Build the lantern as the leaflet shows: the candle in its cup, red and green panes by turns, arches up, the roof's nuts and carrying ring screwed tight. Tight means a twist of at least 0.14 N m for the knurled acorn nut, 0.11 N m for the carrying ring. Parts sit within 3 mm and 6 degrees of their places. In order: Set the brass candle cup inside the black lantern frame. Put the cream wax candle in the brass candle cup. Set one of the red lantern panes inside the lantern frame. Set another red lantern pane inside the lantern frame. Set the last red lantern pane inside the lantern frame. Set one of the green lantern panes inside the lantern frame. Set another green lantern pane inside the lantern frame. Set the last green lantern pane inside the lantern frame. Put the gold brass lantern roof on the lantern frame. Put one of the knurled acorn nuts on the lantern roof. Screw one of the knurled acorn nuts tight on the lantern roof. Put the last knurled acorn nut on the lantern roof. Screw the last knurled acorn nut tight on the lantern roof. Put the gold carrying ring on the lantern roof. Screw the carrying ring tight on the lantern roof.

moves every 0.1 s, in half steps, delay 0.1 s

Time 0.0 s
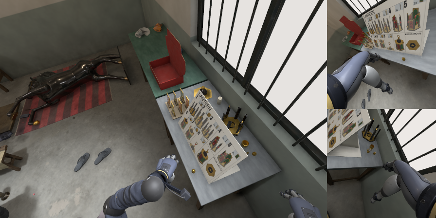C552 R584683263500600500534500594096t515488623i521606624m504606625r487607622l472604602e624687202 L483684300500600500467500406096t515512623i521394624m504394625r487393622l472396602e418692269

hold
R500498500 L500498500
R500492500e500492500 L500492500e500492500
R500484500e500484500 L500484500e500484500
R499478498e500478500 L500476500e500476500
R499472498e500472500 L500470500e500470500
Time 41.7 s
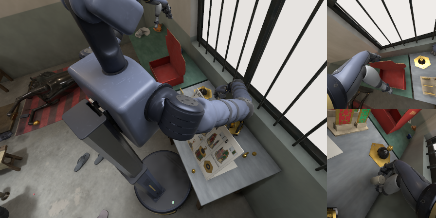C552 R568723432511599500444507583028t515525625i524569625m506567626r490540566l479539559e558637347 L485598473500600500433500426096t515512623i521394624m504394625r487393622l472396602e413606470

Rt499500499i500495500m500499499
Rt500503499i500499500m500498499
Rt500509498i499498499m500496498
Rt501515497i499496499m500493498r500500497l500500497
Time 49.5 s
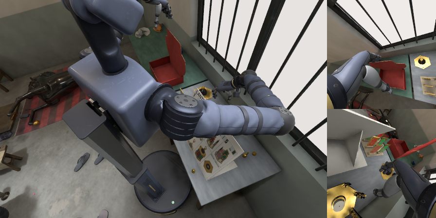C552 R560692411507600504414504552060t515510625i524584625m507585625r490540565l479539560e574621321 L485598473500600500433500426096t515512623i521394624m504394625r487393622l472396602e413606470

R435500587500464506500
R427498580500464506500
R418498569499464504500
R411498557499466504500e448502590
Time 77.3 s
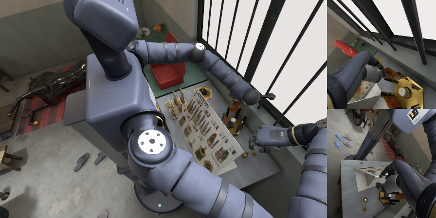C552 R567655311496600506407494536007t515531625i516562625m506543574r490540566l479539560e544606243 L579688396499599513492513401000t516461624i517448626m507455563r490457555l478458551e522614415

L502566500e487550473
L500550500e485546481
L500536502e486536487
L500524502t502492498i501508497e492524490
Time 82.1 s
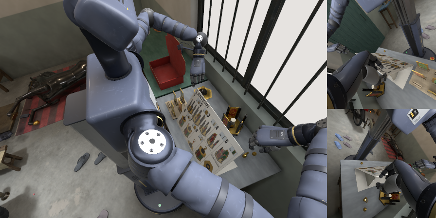C552 R567655311496600506407494536007t515531625i516562625m506543574r490540566l479539560e544606243 L518660413499600491530508595010t515471624i515435625m507457575r490460566l479461559e464593477

L435540520504570501500
L437558520504568501500e520516494
L445576518504562501500e531518490
L456592514502556500500e535530487
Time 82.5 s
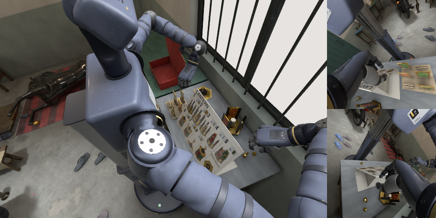C552 R567654311496600506407494536007t515531625i516562625m506543574r490540566l479539560e544606243 L504670417495600494572507569010t515471624i515435625m507457575r490460566l479461559e466596476

L468598508502542500500e536538485
L479596504502526500500e532538484
L489580502502512500500e525536485
L496556501500504500500e516526489
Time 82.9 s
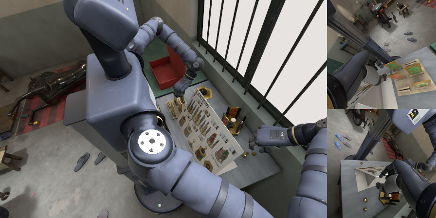C552 R567655311496600506407494536007t515531625i516562625m506543574r490540566l479539560e544606243 L498690419494600497588507547010t515471624i515435625m507457575r490460566l479461559e473604473

L498532500
hold
hold
hold
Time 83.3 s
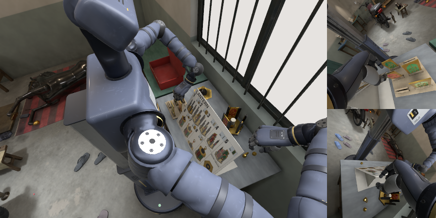C552 R567655311496600506407494536007t515531625i516562625m506543574r490540566l479539560e544606243 L497696419494600497588507547010t515471624i515435625m507457575r490460566l479461559e476607472

L502512502500502500500
L501526504
L501530504
L502528502
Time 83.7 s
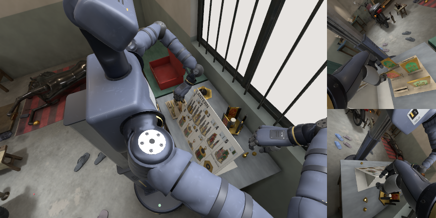C552 R567655311496600506407494536007t515531625i516562625m506543574r490540566l479539560e544606243 L497700419494600497589507546010t515471624i515435625m507457575r490460566l479461559e476609471

L500526500
L498522500t500496500i500504500
L500514500i500505500
L500506500t500496500i500505500
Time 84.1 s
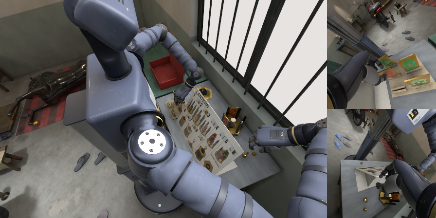C552 R567655311496600506407494536007t515531625i516562625m506543574r490540566l479539560e544606243 L497705419493600497589507546007t515469624i515437626m507457575r490460566l479461559e477612470

L500502500t500496500i501505500
Li501505500
Lt500496500i501506500
Lt500496500i501505500
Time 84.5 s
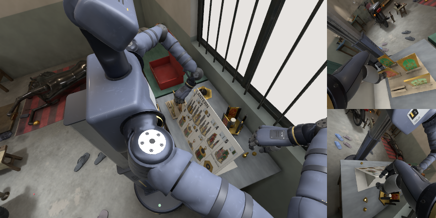C552 R567655311496600506407494536007t515531625i516562625m506543574r490540566l479539560e544606243 L498705419494600497589507546000t515465624i516443626m507457575r490460566l479461559e478612470

Lt500496500i501505499
Lt500496500
Lt500498499i500503499
Lt500494498i500507498m500500498r500500499l500500499
Lt501490496i502511496m500500497r500500497l500500497
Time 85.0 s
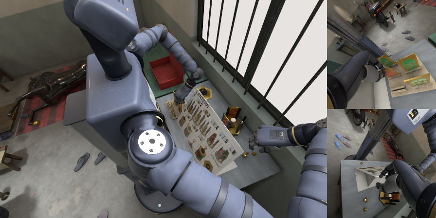C552 R567655311496600506407494536007t515531625i516562625m506543574r490540566l479539560e544606243 L498705419494600497589507546000t515462625i517447626m507457575r490460566l479461559e478612470

Lt501489496i502512495m500500497
Lt501489496m500500497r500500497l501500497
L500498500i501511496m500500497r500500497l501499498
L500484500m500500497l501499498
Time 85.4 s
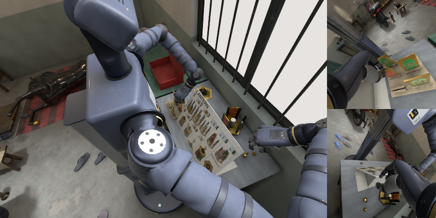C552 R567655311496600506407494536007t515531625i516562625m506543574r490540566l479539560e544606243 L498705419494600497589507546000t515461624i517448625m507456571r491460563l479461556e478612470

L500464500m500500497r500500497l500500498
L502438498500492500500e483466515
L506416499500480500500m500500497r499500497l500500498e469452522
L515404499500468500500
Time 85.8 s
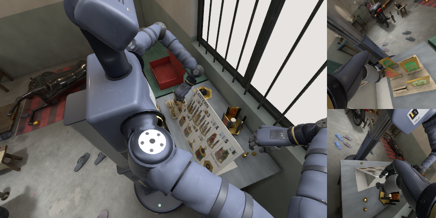C552 R567655311496600506407494536007t515531625i516562625m506543574r490540566l479539560e544606243 L498698419494600497588507548000t515461624i517448625m507456567r491460559l479460554e475609471

L525402497500458500500m500500497r500499498l500499498
L543408500500450500500
L562418508500446500500
L579434514500442500500m500499499r499498499l500499499e491474504
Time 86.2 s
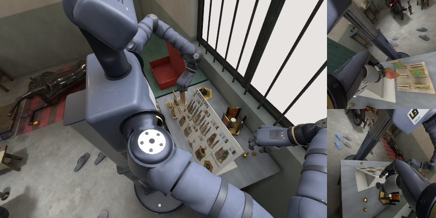C552 R566655311496600506407494536007t515531625i516562625m506543574r490540566l479539560e544606243 L503678419496600495570506571000t515461624i517448625m507456564r490460557l479459552e467600476

L593450516500438500500e502482500
L599466516500436500500e511486498
L601476514500436498500
L606484511500436498500
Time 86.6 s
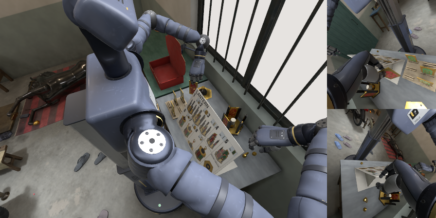C552 R567655311496600506407494536007t515531625i516562625m506543574r490540566l479539560e544606243 L522666422498600494532506595000t515461624i517448625m507455563r490458556l478458551e467596476

L609492506500434498500
L607500493500434498500e537498487
L604502478502436498500e540492485
L596502460502440498500e547490481
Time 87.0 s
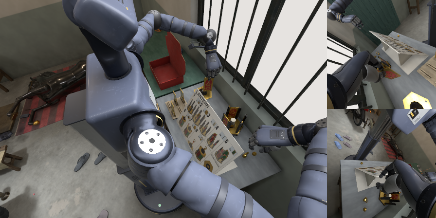C552 R567655311496600506407494536007t515531625i516562625m506543574r490540566l479539560e544606243 L545664423501600494484506599000t515461624i517448625m507455563r490458556l478458551e473595474

L585500442503442496500e551480478
L576498425503446496500e559462469
L566500413500450498500e572454457
L555500411500456498500
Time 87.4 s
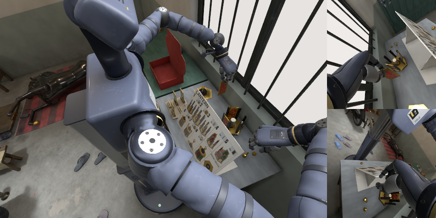C552 R567655311496600506407494536007t515531625i516562625m506543574r490540566l479539560e544606243 L562664414503600496448505585000t515461624i517448625m507455563r490458556l478458551e485591469

L544502413502464498500
L540506410502470498500e576442424
L540508404500474498500e570478426
L541510406500480498500e560514436
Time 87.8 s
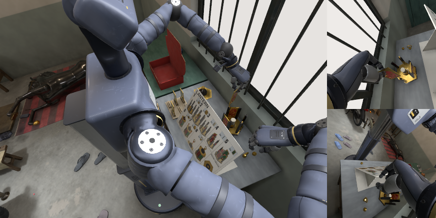C552 R567655311496600506407494536007t515531625i516562625m506543574r490540566l479539560e544606243 L575664394504600498423505564000t515461624i517448625m507455563r490458556l478458551e501579455

L544512415500486498500e556524436
L539516436
L529520459
L516518481
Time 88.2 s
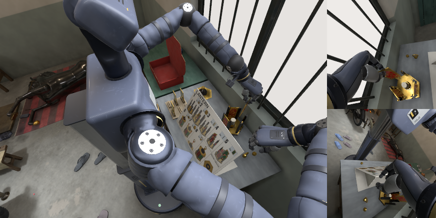C552 R567655311496600506407494536007t515531625i516562625m506543574r490540566l479539560e544606243 L584667376505600498417505556000t515461624i517448625m507455563r490458556l478458551e513582442

L505508493
hold
hold
hold
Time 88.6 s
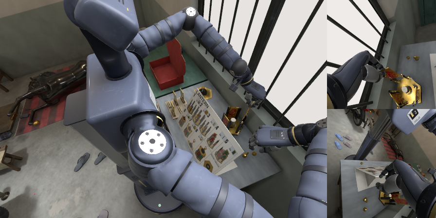C552 R567655311496600506407494536007t515531625i516562625m506543574r490540566l479539560e544606243 L586669373505600498417505556000t515461624i517448625m507455563r490458556l478458551e515585439

hold
L500512502496498499500
L502522502493496496500
L501524504
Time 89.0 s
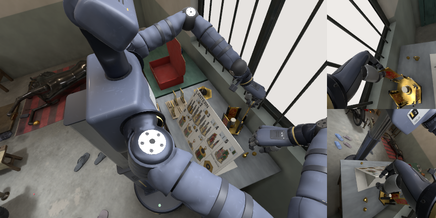C552 R567655311496600506407494536007t515531625i516562625m506543574r490540566l479539560e544606243 L586670373505600497417506555000t515461624i517448625m507455563r490458556l478458551e515586439

L502520502
L500516500498500500500
L500514500
L498514502t503490497r500499500
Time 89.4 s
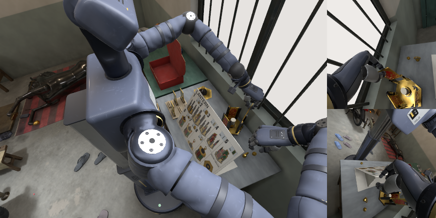C552 R567655311496600506407494536007t515531625i516562625m506543574r490540566l479539560e544606243 L587674374507600494416509554000t515461624i516448625m507455563r490458556l478458551e514590440

L498514502
hold
hold
hold
